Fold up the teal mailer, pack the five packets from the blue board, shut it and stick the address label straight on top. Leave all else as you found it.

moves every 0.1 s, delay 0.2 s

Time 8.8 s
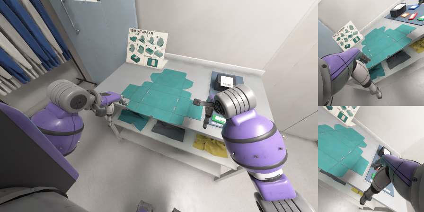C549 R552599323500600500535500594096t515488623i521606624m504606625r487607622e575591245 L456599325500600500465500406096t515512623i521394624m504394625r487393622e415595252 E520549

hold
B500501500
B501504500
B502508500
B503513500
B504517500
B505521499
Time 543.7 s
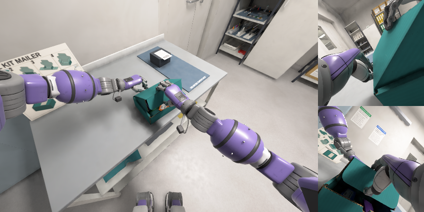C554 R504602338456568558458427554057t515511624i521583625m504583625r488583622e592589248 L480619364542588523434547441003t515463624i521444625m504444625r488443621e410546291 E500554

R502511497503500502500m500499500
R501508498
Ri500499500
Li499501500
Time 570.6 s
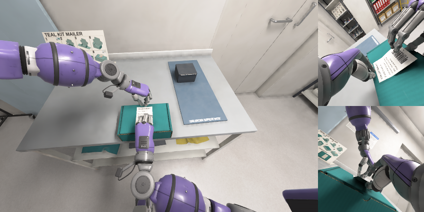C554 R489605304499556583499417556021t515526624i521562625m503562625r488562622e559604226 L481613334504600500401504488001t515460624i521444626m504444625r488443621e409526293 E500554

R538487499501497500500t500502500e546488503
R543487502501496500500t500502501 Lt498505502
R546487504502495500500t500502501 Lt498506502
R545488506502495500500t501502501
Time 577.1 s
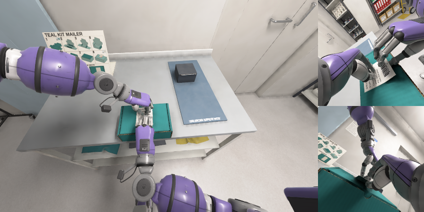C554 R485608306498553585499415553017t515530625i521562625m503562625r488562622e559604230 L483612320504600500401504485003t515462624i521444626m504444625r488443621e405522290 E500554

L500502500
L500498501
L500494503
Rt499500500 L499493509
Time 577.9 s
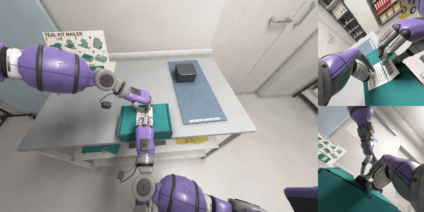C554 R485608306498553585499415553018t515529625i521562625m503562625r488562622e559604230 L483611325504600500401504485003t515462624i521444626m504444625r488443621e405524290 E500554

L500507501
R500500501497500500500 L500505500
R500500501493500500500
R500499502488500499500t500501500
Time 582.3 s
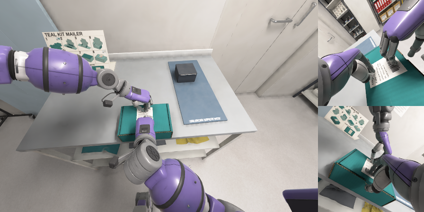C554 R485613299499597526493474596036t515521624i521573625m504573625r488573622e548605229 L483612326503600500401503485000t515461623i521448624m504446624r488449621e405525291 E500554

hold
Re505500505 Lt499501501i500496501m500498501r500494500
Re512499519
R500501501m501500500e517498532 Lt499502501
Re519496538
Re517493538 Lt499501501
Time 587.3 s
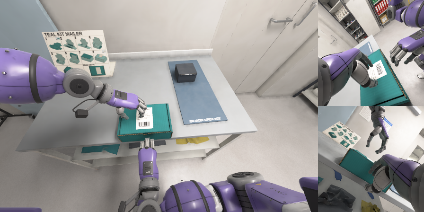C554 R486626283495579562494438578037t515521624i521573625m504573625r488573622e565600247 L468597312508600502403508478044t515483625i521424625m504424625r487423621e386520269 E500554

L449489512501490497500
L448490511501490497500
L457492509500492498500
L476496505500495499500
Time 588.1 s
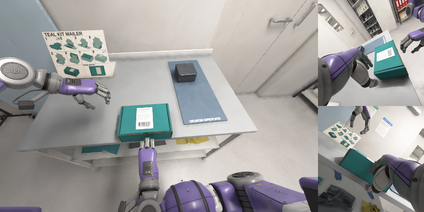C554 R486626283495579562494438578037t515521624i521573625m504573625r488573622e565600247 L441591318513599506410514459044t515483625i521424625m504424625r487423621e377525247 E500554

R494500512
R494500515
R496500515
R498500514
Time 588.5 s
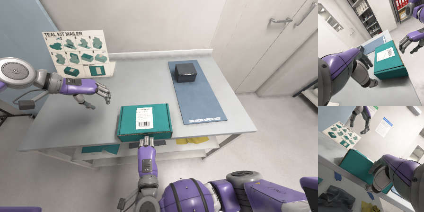C554 R485626287495579562494438578037t515521624i521573625m504573625r488573622e564600249 L441591318513599506410514459044t515483625i521424625m504424625r487423621e377525247 E500554

R499500513
R499500514e499496509
R499500515m499500501e499496510
R499500514e499497508
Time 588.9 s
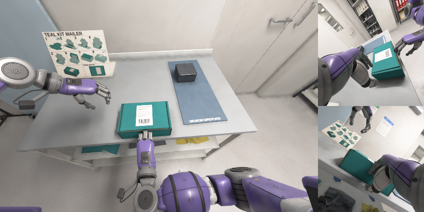C554 R484626293495579562494438578036t515521624i521573625m504572625r488573622e563599252 L441591318513599506410514459044t515483625i521424625m504424625r487423621e377525247 E500554

R499499511
R501496501
R503494489m500501500
R504492480
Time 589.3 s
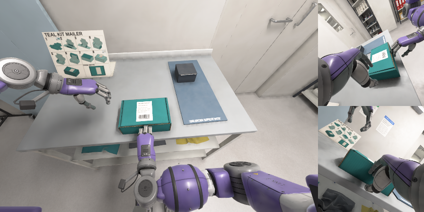C554 R484626298495579562494438578036t515521624i521573625m503572626r488573622e563599254 L441591318513599506410514459044t515483625i521424625m504424625r487423621e377525247 E500554

R504492478
R503494485
hold
R500500500
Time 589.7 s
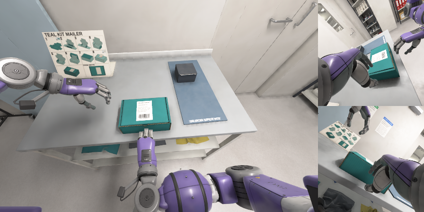C554 R485622290495579562494438578037t515521624i521573625m503573626r488573622e565600250 L441591318513599506410514459044t515483625i521424625m504424625r487423621e377525247 E500554

hold
R500497500t500497500i500503500m501502500r500503500e498499504 L499500500t500503499i500497500m500497500r500497500
R500482500501500500500t500492500i500508500m501508500r500509500e499499504 L496498497t500508499i500491500m500492500r500491500
R501465500502500500500t500486500i500513500m500513500r500514500e499502495 L494495495t500514500i500486500m500487500r500486500
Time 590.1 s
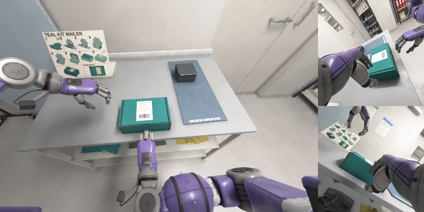C554 R485622290495579562494438578038t515521624i521573625m504573626r488573622e565600251 L441591318513599506410514459045t515483625i521423625m504423625r487423621e377525247 E500554

R502457500502500500500t500483500i500516500m500517500r500516500e499504488 L493494494t500517500i500484500m500484500r500484500
R504455502503500500500t500482500i499517500m500517500r500517500e498503491 L492494493t500518500i500483500m500483500r500486500
R510455509506500500500t500482499i499514500m500518499r500516500e503499499 L492494493t500517499i500487500m500483500r500487500
R517456517508500501500t500485498i500514498m500515499r500514500e511495509 L492494493
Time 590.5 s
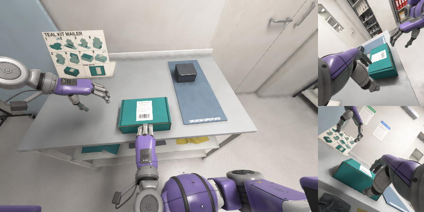C554 R486605290495577564494436577074t515502625i521591626m504592626r488592622e564600248 L438589316513599506410514459082t515502624i521404625m504405625r487405622e376526243 E500554

R521457520509500501500e515491516 L492495494i500495499r500493500
R521458520509501501500m500504500r500505499e514490518 L492495494r500495500
R512474512506501500500i500502500e508494511 Lr500497500
R504491504r500501500e503498504 L498499498
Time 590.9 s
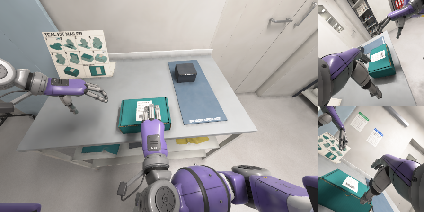C554 R494586298494569572495427568096t515488623i521605624m504606625r488606622e569597253 L435586313513599506410514459096t515512623i521395624m504394625r487394622e375527238 E500554

R500500500501500500500e501500501
Re501500500
hold
R500500500
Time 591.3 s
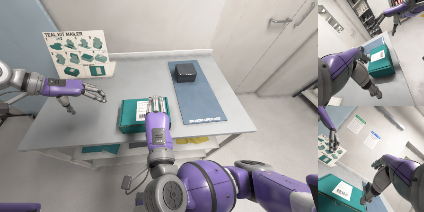C554 R495584299494567574495426567096t515488623i521606624m504606625r488607622e570597254 L434586312513599506410514459096t515512623i521394624m504394625r487393622e375527237 E500554

hold
hold
hold
hold
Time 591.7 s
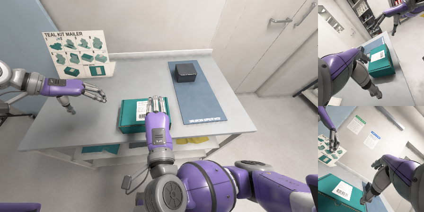C554 R495584299494567574495426567096t515488623i521606624m504606625r488607622e570597254 L434586312513599506410514459096t515512623i521394624m504394625r487393622e375527237 E500554

hold
hold
hold
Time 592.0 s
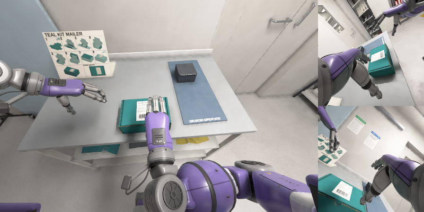C554 R495584299494567574495426567096t515488623i521606624m504606625r488607622e570597254 L434586312513599506410514459096t515512623i521394624m504394625r487393622e375527237 E500554

hold
hold
hold
hold
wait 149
done
